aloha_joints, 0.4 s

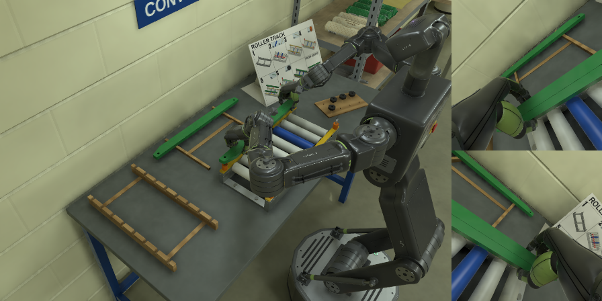R joints 88 35 -100 115 -134 78 -91, 483 -87 128, 0 0 -100, 100 -1 0, 20, tips 15 24 124, 15 72 125, 6 45 63, -10 43 56, -22 42 51. L joints 87 63 -100 119 49 -62 67, 485 251 128, 0 0 -100, -100 1 0, 34, tips 15 -21 124, 23 -70 126, 6 -70 125, -10 -43 56, -22 -42 51. Torso joints 469. Base. Camera -157 1108 1156, 45 -55 -70, -77 -64 0
[1.527, 1.106, -1.739, 2.072, 0.850, -1.077, 1.177, 0.35, 0.015, -0.021, 0.124, 0.023, -0.070, 0.126, 0.006, -0.070, 0.125, -0.010, -0.043, 0.056, -0.022, -0.042, 0.051, 1.533, 0.608, -1.743, 2.013, -2.341, 1.354, -1.592, 0.21, 0.015, 0.024, 0.124, 0.015, 0.072, 0.125, 0.006, 0.045, 0.063, -0.010, 0.043, 0.056, -0.022, 0.042, 0.051, 0.469, 0.000, 0.000, 0.000]

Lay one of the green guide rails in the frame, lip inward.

[1.510, 1.110, -1.743, 2.069, 0.831, -1.062, 1.181, 0.20, 0.018, -0.054, 0.114, 0.022, -0.053, 0.121, 0.005, -0.055, 0.120, -0.010, -0.043, 0.056, -0.021, -0.041, 0.051, 1.519, 0.600, -1.750, 2.010, -2.358, 1.352, -1.580, 0.05, 0.018, 0.056, 0.113, 0.020, 0.040, 0.113, 0.006, 0.045, 0.063, -0.010, 0.043, 0.056, -0.021, 0.041, 0.051, 0.469, 0.000, 0.000, 0.000]
